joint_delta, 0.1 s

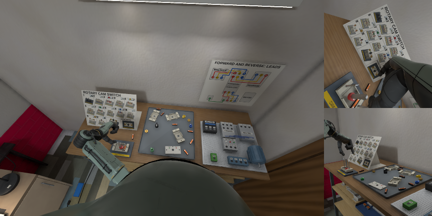R joints -64 15 90 -40 -91 33, 425 400 143, 11 -38 -92, 96 30 -1, 46, tips 20 14 146, 19 105 150, 8 53 90, -13 49 80. Torso joints 844. Base. Camera 103 16 953, 60 13 -79, 21 -98 0

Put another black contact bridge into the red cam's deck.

R535472549559554405488t502508485i502490487m500500500r500500500
